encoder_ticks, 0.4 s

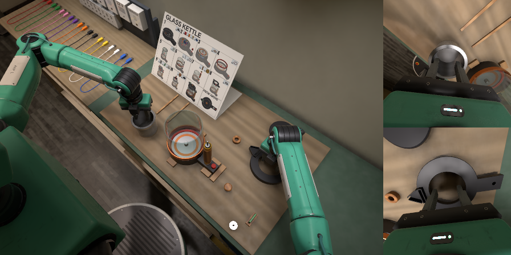R joints 74 47 -85 86 -101 82 -136, 648 -306 39, 1 0 -100, -6 -100 0, 50. L joints 82 50 -91 124 -98 86 -69, 463 189 106, 0 -1 -100, 59 -81 0, 40. Torso joints 618. Base. Camera 217 -350 916, 35 37 -86, 66 -75 -6
2894,2577,1075,3030,903,2981,495,50,2981,2612,1010,3458,928,3031,1261,40,618,0,0,2048

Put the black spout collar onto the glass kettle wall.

2889,2576,1074,3027,899,2974,494,50,2981,2612,1010,3458,928,3031,1261,40,618,0,0,2048
